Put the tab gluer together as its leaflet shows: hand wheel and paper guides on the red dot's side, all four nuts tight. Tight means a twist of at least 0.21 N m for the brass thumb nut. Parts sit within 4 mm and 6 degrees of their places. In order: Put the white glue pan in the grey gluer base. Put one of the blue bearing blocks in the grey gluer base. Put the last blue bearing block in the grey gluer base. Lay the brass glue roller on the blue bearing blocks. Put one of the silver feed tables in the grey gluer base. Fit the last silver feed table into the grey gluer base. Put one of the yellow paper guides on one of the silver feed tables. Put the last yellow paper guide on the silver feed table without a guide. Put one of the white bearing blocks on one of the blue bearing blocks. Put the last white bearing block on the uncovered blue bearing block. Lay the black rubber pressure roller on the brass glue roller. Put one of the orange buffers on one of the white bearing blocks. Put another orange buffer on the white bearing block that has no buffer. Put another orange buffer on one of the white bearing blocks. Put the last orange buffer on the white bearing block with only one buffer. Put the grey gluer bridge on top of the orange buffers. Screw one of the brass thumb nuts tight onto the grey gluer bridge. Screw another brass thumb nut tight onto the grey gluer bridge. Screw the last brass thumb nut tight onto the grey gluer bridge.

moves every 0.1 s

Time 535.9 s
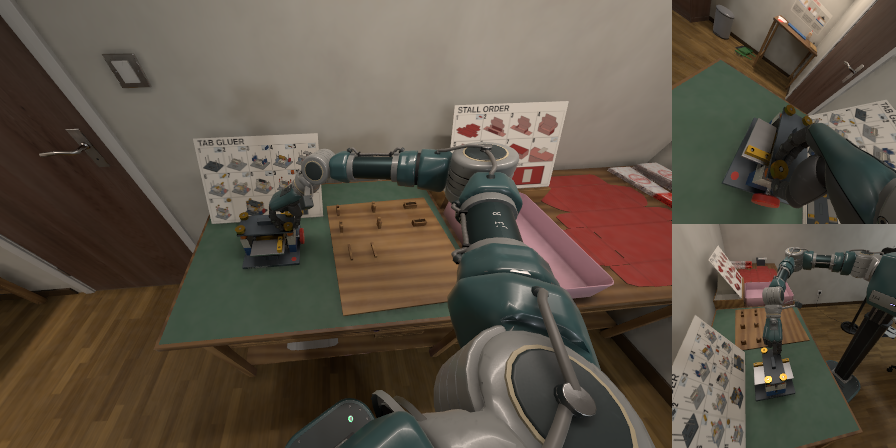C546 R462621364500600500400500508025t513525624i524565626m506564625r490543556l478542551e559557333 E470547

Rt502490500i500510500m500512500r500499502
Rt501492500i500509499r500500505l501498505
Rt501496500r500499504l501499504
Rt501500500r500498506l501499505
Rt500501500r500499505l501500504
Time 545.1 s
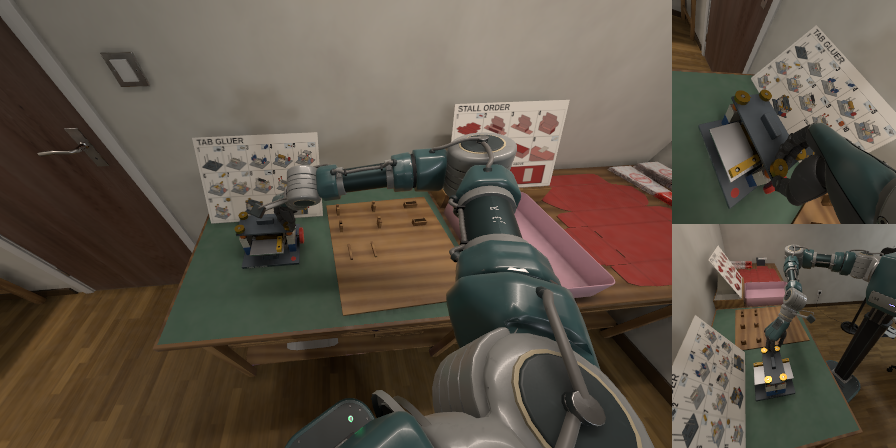C547 R462621364501600500442501581017t513530624i524563625m507562625r490543556l478542550e556553334 E470547

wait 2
Rt513526490i497487495m499489495
Rt505509498i499495499m499496499
Rt500499500i500501500m500501500
Rt501499500
Rt502499500i500502500m500501500
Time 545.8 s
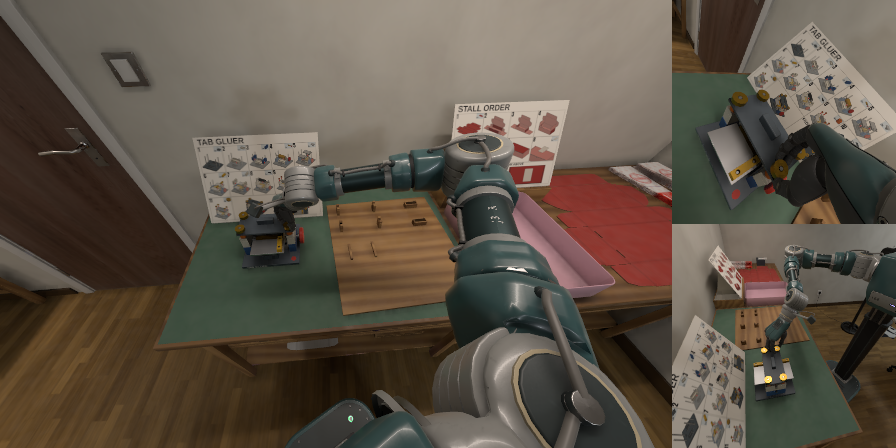C546 R462620364501600500444501583022t511527624i524564625m507564626r490543556l478542550e556553334 E470547

R499499498500501500500t502499500i500502500m500502500
Rt502495500i500506500m500505499r500499501l500499501
Rt503489500i500511500m500512499r500499502l501497503
Rt503491500m500510500r500498506l500499504
Rt502496500i500504500m500505500r500499504l501499503
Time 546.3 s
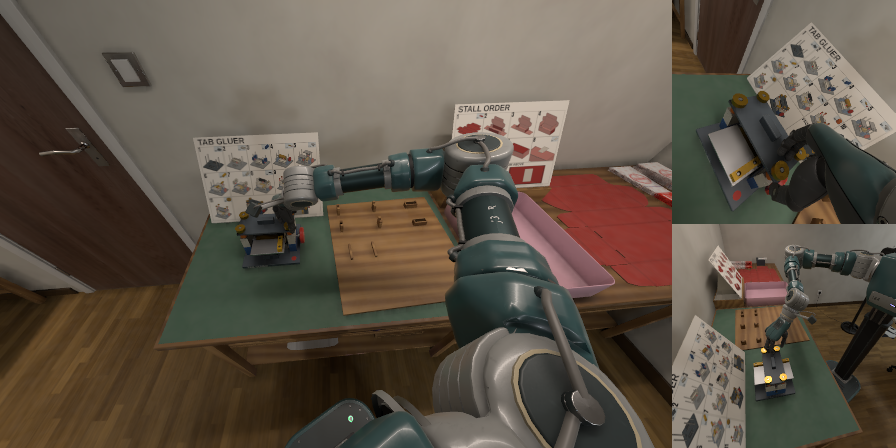C546 R462620364501600499445501583042t514518624i524575625m507575625r490542559l478540553e556553335 E470547

Rr500497504l501500505
Rt500501500r500498503
Rr500499503l500500504
Rl500500502
R500499499500497500500r500500502
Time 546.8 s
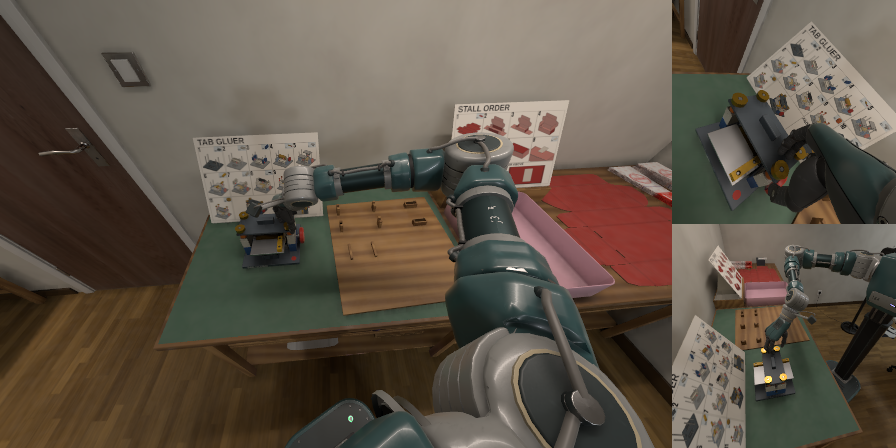C546 R462620364501600499445501583042t515518624i524575625m507576625r490539564l479539559e556553335 E470547

R501499499500484500500r500501501
R501500499499469500500r500501501
R501500499500463500500r500501501
R500499499500464501500
R499499499500466501500
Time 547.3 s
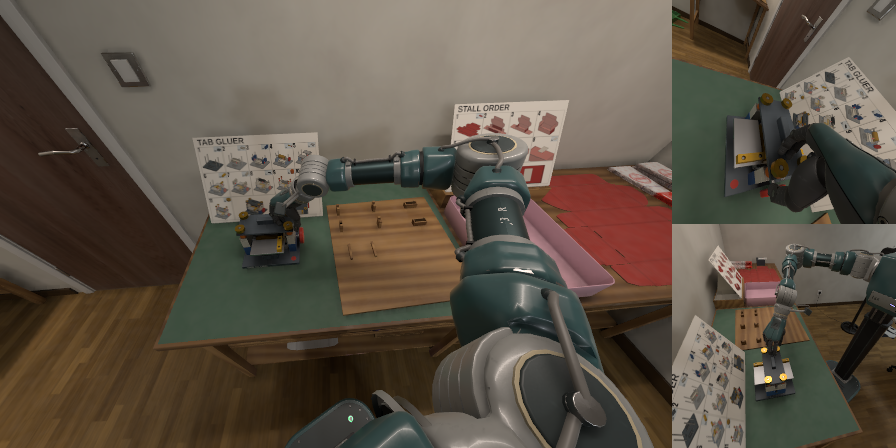C546 R462620364501600499412502547042t515518624i524575625m507576625r490540566l479539559e560553333 E470547

R499499499500466501500e497501502
R499499499500465501500
R499499499500464501500e489527503
R500500498500461500500
R500501498500454500500
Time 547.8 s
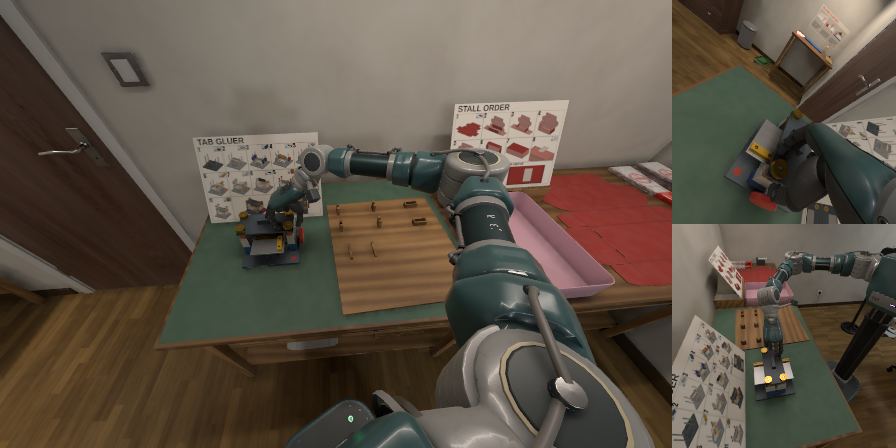C546 R462620364501600499401501484042t515518624i524575625m507575625r490540566l479539559e556560334 E470547

R499498498500455501500
R499500497500472501500
hold
hold
R501499499500500499500
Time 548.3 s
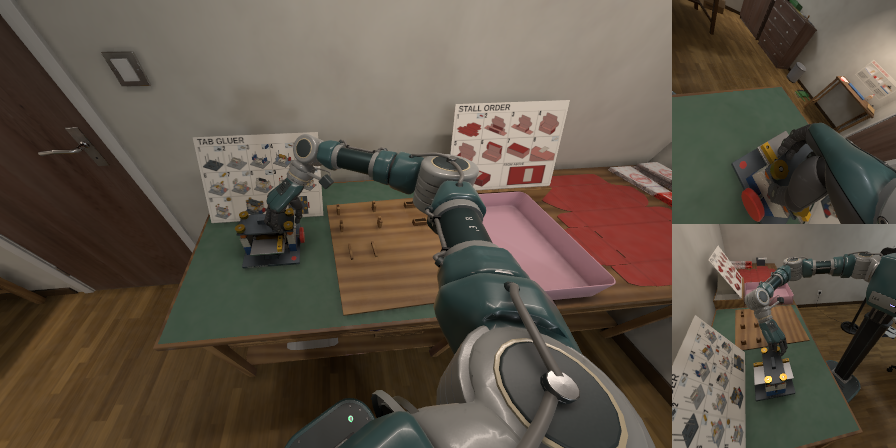C546 R462620364500600499417499445042t515518624i524575625m507575625r490540566l479539559e547564336 E470547

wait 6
R500500499
hold
hold
hold
R499500498501500501500t500504500i500497500m500497500
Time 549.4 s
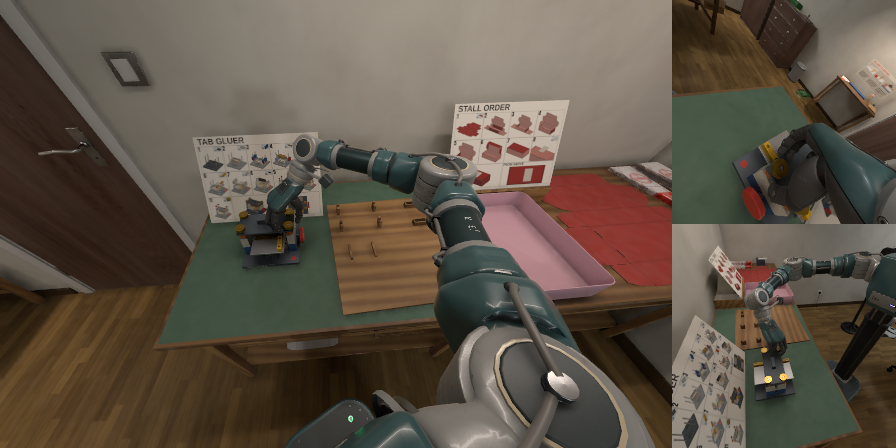C546 R463620364501600499417500445042t515518624i524575625m507575625r490540566l479539559e547564336 E470547

Rt500509500i500491500m500491500
Rt500512500i500489500m500489500
R500499499t500511500i500489500m500488500
Rt500505500i500498500m500499500
R500499499500501500500t501508497i499498498m499498498r500500499
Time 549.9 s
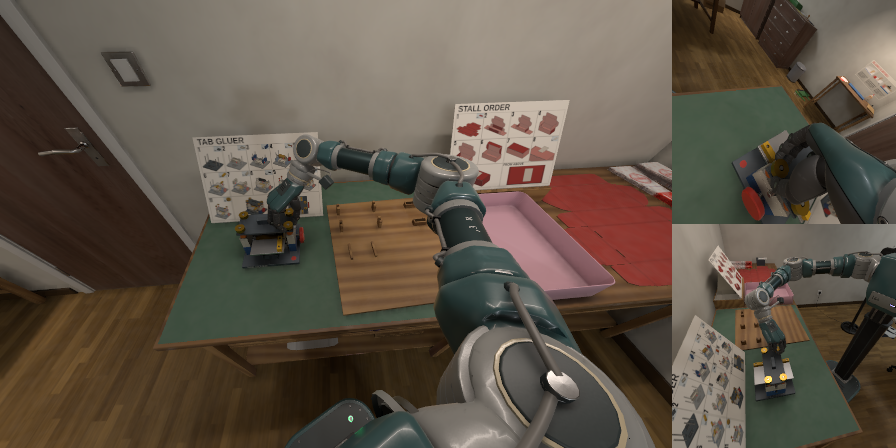C546 R462620364500600499417499445022t515527625i524564626m507564626r490540566l479539559e547564336 E470547

R500499499500506500500t502521492i498492496m499492495r500500497l500500497
R499499498500512500500t504531486i498484494m499485493
R499498498501515500500r500500497l501500497
R499498498501515500500t504530488i498484495m499484494r500500497l501501498
R499498499500515501500t504526490i497486496m499485494l501501498
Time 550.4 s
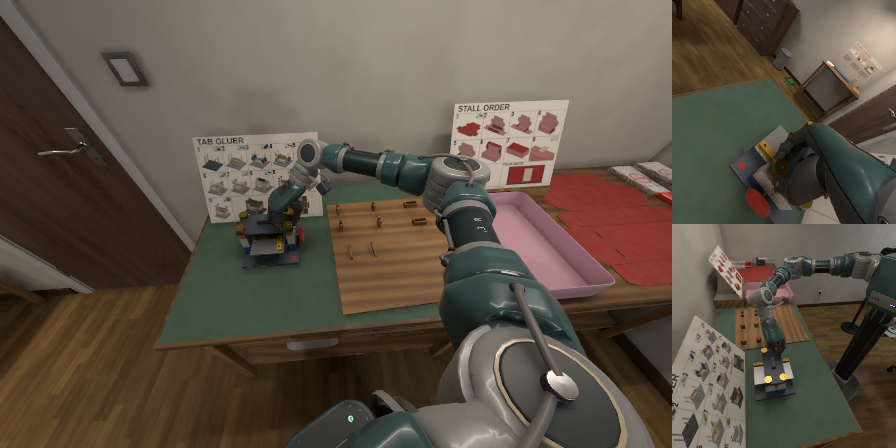C546 R462620364500600500407500462018t513531623i524563624m506565624r491540562l479540556e552563335 E470547

R499498499500515501500t506530487i497486495m499483493r499500497l500500498
R499498500500516500500t507531487l500500498
R499498500500516500500r500501497l500500498
R499498500500516500500t509531487l500501498
R499498500500515500500e508492498
